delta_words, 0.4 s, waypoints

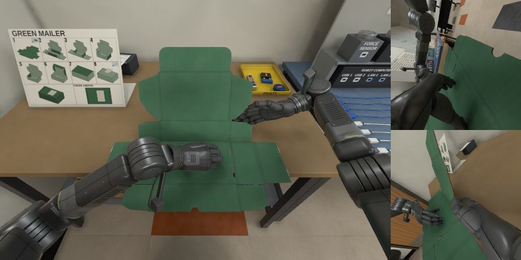R 203 403 384, -55 32 -77, -72 28 63, 42, tips 55 91 68, 27 143 97, 5 153 101, -18 144 98, -39 125 84. L 13 467 303, 7 81 58, -100 5 4, 93, tips 10 7 124, 19 -102 125, 4 -101 125, -13 -102 122, -28 -100 104. Base. Head 0 37. Camera 1261, 0 73 69, 100 0 0

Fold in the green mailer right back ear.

R right 30 down 35 away 3 tipaway 13 ccw 5 tipright 8 open 1t500500500i501500500m500500500r500501499l500500500 L left 1 down 7 near 1 tipnear 1 tipleft 1 close 16t505493502i501505501m500502500l500500500 B500500500
